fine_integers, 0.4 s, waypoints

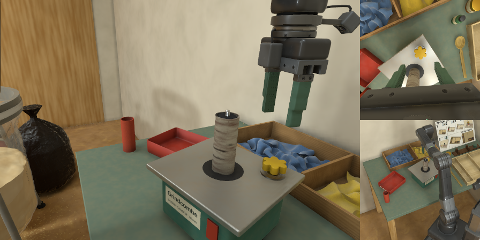R 497 -326 249, 0 0 -100, -70 -72 0, 65. Camera 84 -404 377, 77 54 -35, 58 -82 1
49713,-32573,24947,29113,-11796,-18,6456

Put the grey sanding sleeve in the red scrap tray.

47034,-27355,27575,29078,-11874,-8,6456
